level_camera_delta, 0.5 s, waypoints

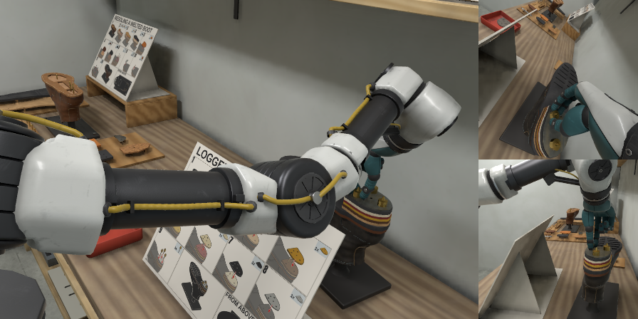R 253 421 744, 1 100 0, -47 0 88, 13, tips 15 33 125, 24 61 125, 6 60 125, -10 40 66, -22 39 59. Base. Camera 658, 2 44 90, 100 -4 0

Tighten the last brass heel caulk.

R500501499500522500487t501516494i499493498m500493498r500500497l501500497
